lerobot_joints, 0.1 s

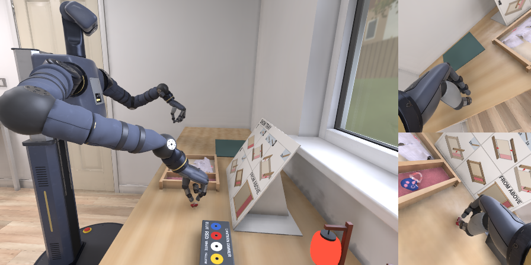R joints 53 74 -80 103 52 -36 37, 509 -376 32, -2 -1 -100, 99 16 -2, 0, tips 16 36 123, 16 59 124, 6 44 67, -10 41 59, -21 40 54. L joints 34 57 -30 122 51 -79 32, 502 262 176, 0 0 -100, -97 22 0, 4, tips 9 -15 124, 18 -28 115, 5 -40 120, -13 -47 121, -28 -49 109. Torso joints 673. Base. Camera 418 -974 408, 16 96 -24, 99 -16 2
{"right_j1.pos": 53.0, "right_j2.pos": 74.4, "right_j3.pos": -79.7, "right_j4.pos": 103.3, "right_j5.pos": 51.5, "right_j6.pos": -36.2, "right_j7.pos": 36.6, "right_grip.pos": 0, "right_thumb_x.pos": 15.7, "right_thumb_y.pos": 36.5, "right_thumb_z.pos": 122.8, "right_index_x.pos": 16.0, "right_index_y.pos": 58.8, "right_index_z.pos": 124.1, "right_middle_x.pos": 6.4, "right_middle_y.pos": 44.3, "right_middle_z.pos": 66.7, "right_ring_x.pos": -9.8, "right_ring_y.pos": 41.4, "right_ring_z.pos": 59.4, "right_little_x.pos": -21.5, "right_little_y.pos": 40.3, "right_little_z.pos": 53.8, "left_j1.pos": 33.6, "left_j2.pos": 57.5, "left_j3.pos": -29.7, "left_j4.pos": 122.4, "left_j5.pos": 51.1, "left_j6.pos": -79.1, "left_j7.pos": 31.6, "left_grip.pos": 5, "left_thumb_x.pos": 9.1, "left_thumb_y.pos": -14.7, "left_thumb_z.pos": 123.8, "left_index_x.pos": 18.5, "left_index_y.pos": -28.4, "left_index_z.pos": 114.9, "left_middle_x.pos": 4.7, "left_middle_y.pos": -39.7, "left_middle_z.pos": 119.9, "left_ring_x.pos": -12.7, "left_ring_y.pos": -46.9, "left_ring_z.pos": 121.4, "left_little_x.pos": -27.6, "left_little_y.pos": -49.0, "left_little_z.pos": 109.5, "t1.pos": 672.7, "forward.pos": 0.0, "left.pos": 0.0, "turn_left.pos": 0.0}

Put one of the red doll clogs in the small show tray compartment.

{"right_j1.pos": 52.7, "right_j2.pos": 74.2, "right_j3.pos": -79.8, "right_j4.pos": 103.1, "right_j5.pos": 51.1, "right_j6.pos": -35.9, "right_j7.pos": 36.9, "right_grip.pos": 0, "right_thumb_x.pos": 15.2, "right_thumb_y.pos": 36.4, "right_thumb_z.pos": 123.3, "right_index_x.pos": 15.9, "right_index_y.pos": 59.0, "right_index_z.pos": 125.1, "right_middle_x.pos": 6.4, "right_middle_y.pos": 43.4, "right_middle_z.pos": 74.5, "right_ring_x.pos": -9.8, "right_ring_y.pos": 40.5, "right_ring_z.pos": 66.2, "right_little_x.pos": -21.5, "right_little_y.pos": 39.3, "right_little_z.pos": 59.6, "left_j1.pos": 33.5, "left_j2.pos": 57.5, "left_j3.pos": -29.7, "left_j4.pos": 122.4, "left_j5.pos": 51.1, "left_j6.pos": -79.0, "left_j7.pos": 31.6, "left_grip.pos": 5, "left_thumb_x.pos": 9.3, "left_thumb_y.pos": -13.8, "left_thumb_z.pos": 124.5, "left_index_x.pos": 18.4, "left_index_y.pos": -28.1, "left_index_z.pos": 115.2, "left_middle_x.pos": 4.6, "left_middle_y.pos": -39.5, "left_middle_z.pos": 119.7, "left_ring_x.pos": -12.6, "left_ring_y.pos": -47.3, "left_ring_z.pos": 121.1, "left_little_x.pos": -28.0, "left_little_y.pos": -49.8, "left_little_z.pos": 109.4, "t1.pos": 672.8, "forward.pos": 0.0, "left.pos": 0.0, "turn_left.pos": 0.0}
